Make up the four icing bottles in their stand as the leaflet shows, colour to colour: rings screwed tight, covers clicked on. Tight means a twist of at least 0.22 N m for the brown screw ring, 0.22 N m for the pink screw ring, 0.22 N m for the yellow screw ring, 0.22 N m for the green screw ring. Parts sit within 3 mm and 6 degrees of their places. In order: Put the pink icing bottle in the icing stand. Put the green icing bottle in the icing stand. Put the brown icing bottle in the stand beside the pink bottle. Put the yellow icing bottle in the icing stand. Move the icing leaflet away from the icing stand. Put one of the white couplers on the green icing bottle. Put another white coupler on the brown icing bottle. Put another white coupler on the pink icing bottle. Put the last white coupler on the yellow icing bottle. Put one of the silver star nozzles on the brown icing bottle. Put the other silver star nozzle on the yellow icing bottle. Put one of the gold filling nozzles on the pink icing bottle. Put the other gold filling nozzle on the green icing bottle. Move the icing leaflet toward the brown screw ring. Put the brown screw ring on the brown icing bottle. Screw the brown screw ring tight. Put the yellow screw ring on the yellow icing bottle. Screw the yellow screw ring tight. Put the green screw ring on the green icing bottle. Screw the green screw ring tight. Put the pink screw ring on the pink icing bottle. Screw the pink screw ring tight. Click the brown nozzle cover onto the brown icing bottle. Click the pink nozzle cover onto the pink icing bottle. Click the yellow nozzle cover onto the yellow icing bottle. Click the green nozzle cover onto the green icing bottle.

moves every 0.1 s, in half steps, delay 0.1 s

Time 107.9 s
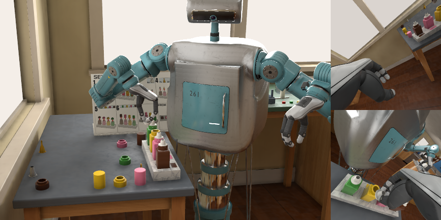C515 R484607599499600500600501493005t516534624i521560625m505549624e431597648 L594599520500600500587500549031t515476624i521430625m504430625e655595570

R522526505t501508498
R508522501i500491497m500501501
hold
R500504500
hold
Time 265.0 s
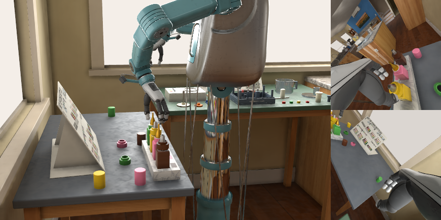C515 R483579777500600500413500451035t516522624i521572626m504572625e573532787 L485605599499600500423499564055t516489625i521418626m504418625e488515567

L460486486499438498500
L456492487500434500500
L455496485501434502500
L455500482500434500500
L456504484500432500500
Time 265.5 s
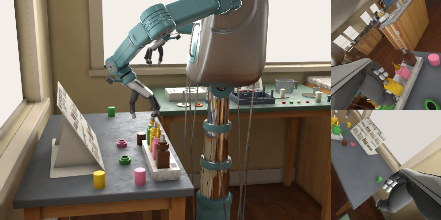C515 R483579777500600500413500451035t516522624i521572626m504572625e573532787 L474603596500600499400500509055t515489625i521418626m504418625e490515563

L456510487501432502500
L456516487501434502500
L462526487500434500500
L468536490500434500500
L475540492501434502500
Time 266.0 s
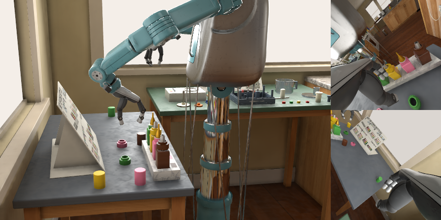C515 R483579777500600500413500451035t516522624i521572626m504572625e573532787 L463609592501600500415501448055t515489625i521418626m504418625e493521563

L481542492500432503500
L485544494498432501500
L489546496500434500500
L492548496501434502500
L495548497500432503500e529518479
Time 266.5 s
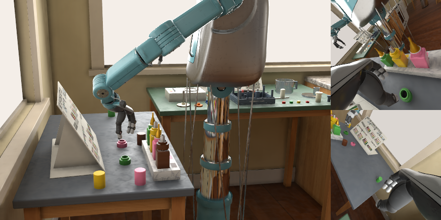C515 R483579777500600500413500451035t516522625i521572626m504572625e573532787 L459621591501600500462500407055t515489625i521418626m504418625e499529560

L497548500500432503500
L498548501501434502500
L500546500501440502500
L500540500501446502500
L501532502500460500500
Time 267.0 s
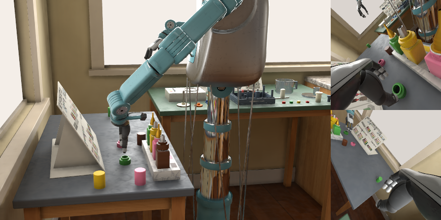C515 R483579777500600500413500451035t516522624i521572626m504572625e573532787 L458633591501600500520500402055t515489625i521418626m504418625e507534556

L501524502498474501500
L500514503500486503500
hold
L500500500
hold
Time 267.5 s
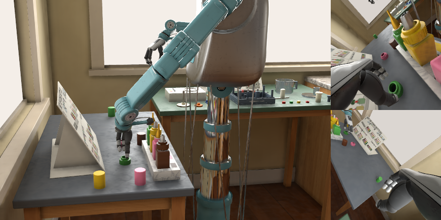C515 R483579777500600500413500451035t516522624i521572626m504572625e573532787 L458637591500600500533500406055t515489625i521418626m504418625e509536556

L500504500
L502518499
L503530497
L502530499
L500524500
hold
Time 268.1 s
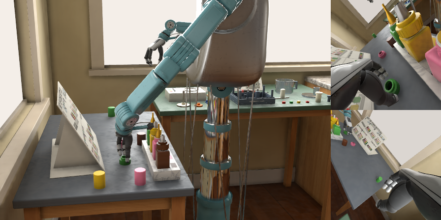C515 R483579777500600500413500451035t516522624i521572626m504572625e573532787 L459642590500600500533500405055t515489625i521418626m504418625e509541561

hold
hold
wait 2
L500500497
hold
hold
